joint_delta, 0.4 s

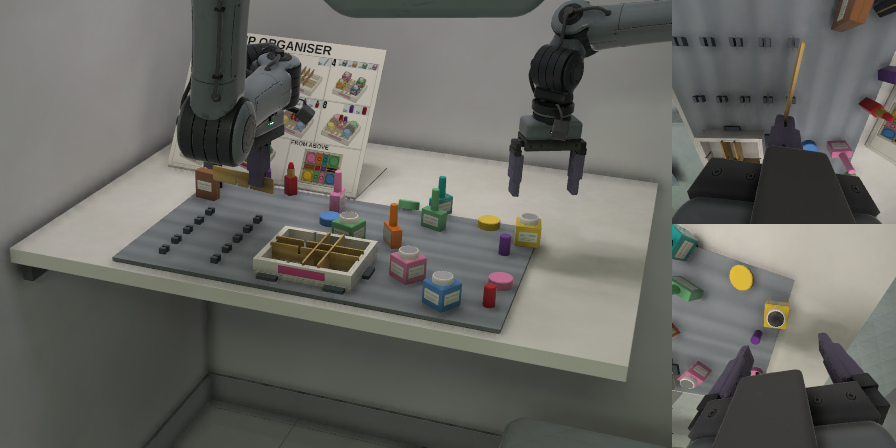R joints 9 59 -44 120 -76 -43 129, 258 -296 125, 0 0 -100, 0 -100 0, 94. L joints -2 5 -23 98 43 -96 33, 396 183 100, 0 0 -100, 80 -61 0, 2. Torso joints 585. Base. Camera -1319 312 767, 90 -14 -40, -14 -99 3

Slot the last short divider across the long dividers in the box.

R500500500500500499500500 L436522482569445505411498 B500500500
